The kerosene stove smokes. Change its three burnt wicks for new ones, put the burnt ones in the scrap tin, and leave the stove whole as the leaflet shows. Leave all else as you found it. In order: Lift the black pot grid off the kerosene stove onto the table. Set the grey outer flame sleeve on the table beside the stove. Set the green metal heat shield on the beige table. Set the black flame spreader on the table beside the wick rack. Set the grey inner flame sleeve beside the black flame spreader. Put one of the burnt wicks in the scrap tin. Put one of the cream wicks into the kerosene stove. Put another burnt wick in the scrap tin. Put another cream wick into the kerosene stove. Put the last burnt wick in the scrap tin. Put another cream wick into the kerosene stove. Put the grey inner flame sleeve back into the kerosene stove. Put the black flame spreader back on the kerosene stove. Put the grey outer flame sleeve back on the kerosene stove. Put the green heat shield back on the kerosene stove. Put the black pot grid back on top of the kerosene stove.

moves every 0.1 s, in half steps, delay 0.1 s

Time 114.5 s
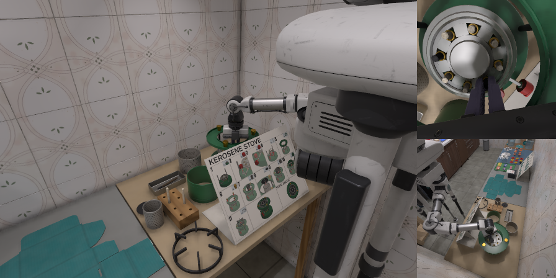C527 R525642487500600500599500485008e603572441

hold
hold
hold
R500486500e504502501
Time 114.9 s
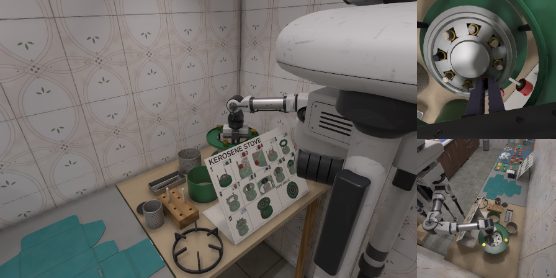C527 R525641487500600500599500485008e603572441

R500470500
R500456500
R498446499
R500440497
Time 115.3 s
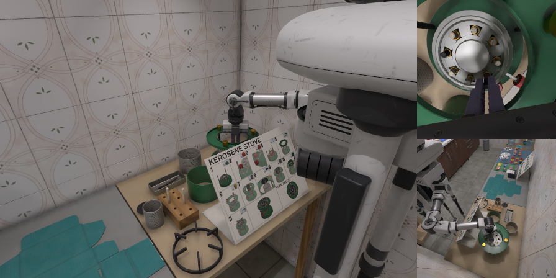C527 R525634487500600500599500485008e603570441

R501438498
R501440498
R502442501
R500452503
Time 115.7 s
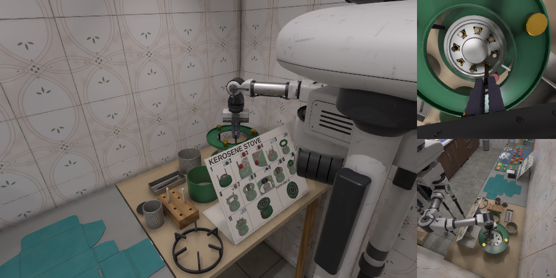C527 R525621487500600500599500485008e603563440

R500466503
R500482500
R500494500
hold
